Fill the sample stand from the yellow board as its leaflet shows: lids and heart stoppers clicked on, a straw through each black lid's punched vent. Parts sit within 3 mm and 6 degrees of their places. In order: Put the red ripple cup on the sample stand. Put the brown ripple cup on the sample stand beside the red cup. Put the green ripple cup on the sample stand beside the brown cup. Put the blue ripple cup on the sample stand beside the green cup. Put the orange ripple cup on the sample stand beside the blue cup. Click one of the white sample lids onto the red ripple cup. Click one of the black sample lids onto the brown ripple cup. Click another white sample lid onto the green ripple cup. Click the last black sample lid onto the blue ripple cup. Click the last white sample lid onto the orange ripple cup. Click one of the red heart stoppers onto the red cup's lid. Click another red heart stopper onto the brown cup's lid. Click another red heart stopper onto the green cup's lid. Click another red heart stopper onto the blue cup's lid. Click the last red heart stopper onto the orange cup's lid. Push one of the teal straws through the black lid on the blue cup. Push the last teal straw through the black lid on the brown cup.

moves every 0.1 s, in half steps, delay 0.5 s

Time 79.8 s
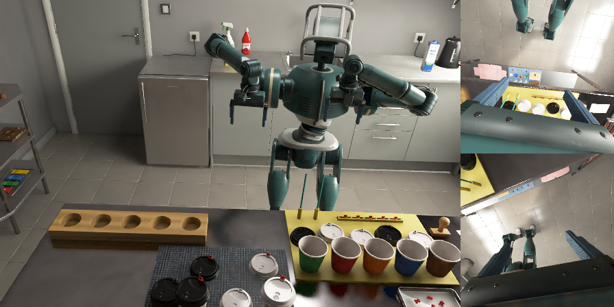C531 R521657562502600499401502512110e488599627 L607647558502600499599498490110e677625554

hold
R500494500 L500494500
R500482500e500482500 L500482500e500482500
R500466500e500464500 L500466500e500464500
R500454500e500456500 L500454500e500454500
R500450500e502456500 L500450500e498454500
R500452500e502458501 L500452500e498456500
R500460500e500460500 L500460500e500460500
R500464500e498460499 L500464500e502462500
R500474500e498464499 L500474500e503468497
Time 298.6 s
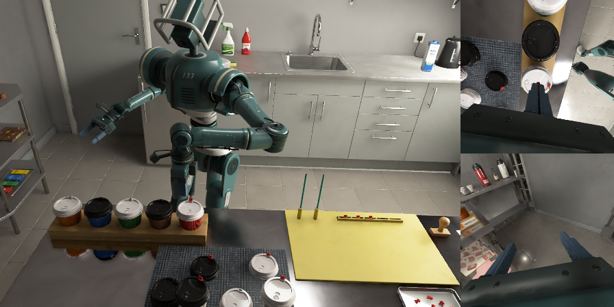C531 R339707610441537428423500563089e413675713 L463680484501600502509498600001e536639504

L498526501
L500514500500500500500
hold
hold
L500500500
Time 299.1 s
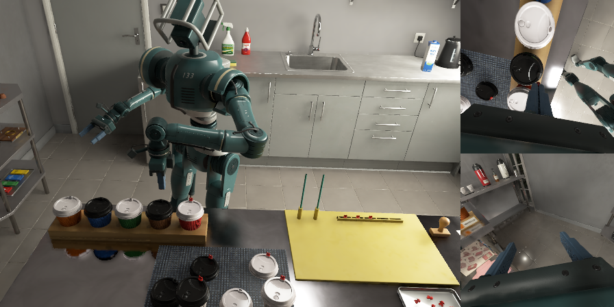C531 R339708610441537428423500563089e413675713 L447681491501600502499498600001e521641500

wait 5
L502500499
hold
hold
hold
L500516500500498500500
L502532499
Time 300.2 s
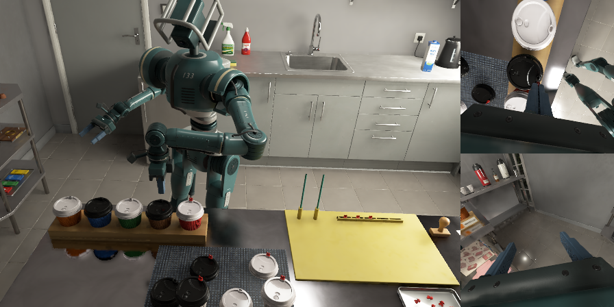C531 R339707610441537428423500563089e413675713 L446685491501600502499498600001e521642500

L502532499
L500524500
L500514500
L500508500
L500508500
L500510500
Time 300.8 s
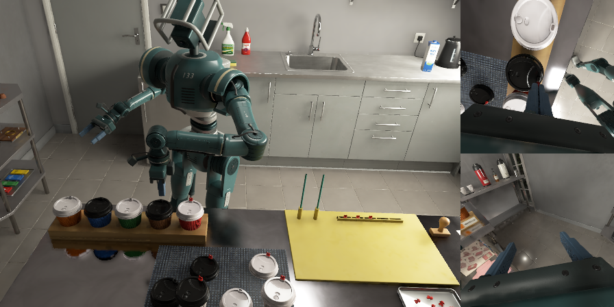C531 R339707610441537428423500563089e413675713 L447688491501600502498498600001e521644500

L500512500
L502514499
L502516499
L502510499
L501506497
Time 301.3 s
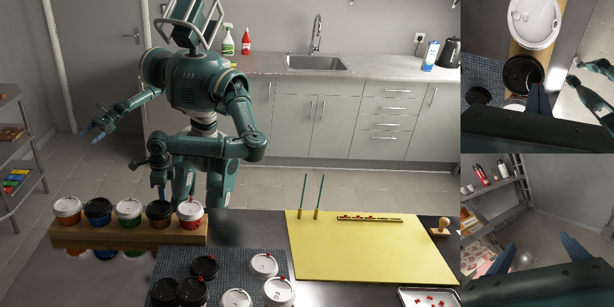C531 R339707611441537428423500563089e413675713 L447692491500600502498498600001e522645501

L501502497
L501496497
L501492497
L500490500
L500490500
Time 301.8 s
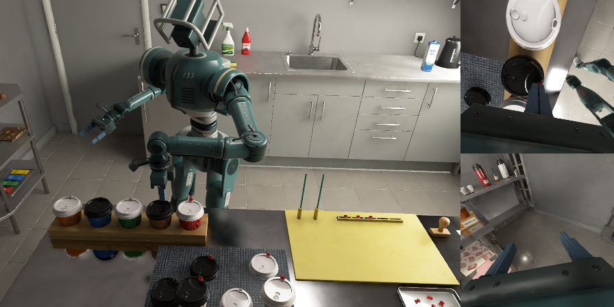C531 R339707611441536428423500563089e413675713 L447693491500600502498498600001e522645501

L500494500
hold
hold
hold
hold
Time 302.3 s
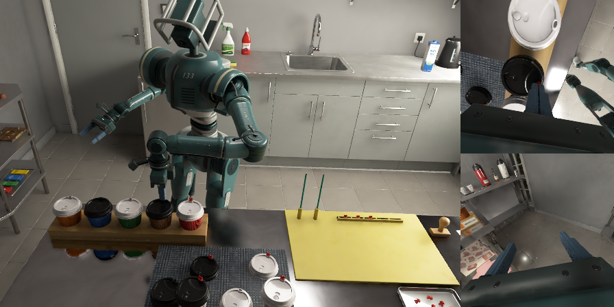C531 R339707610441537428423500563089e413675713 L447691491501600502498498600001e522645501

L499504503
L497508504
L499510503
L500508500500500500515
L500506500
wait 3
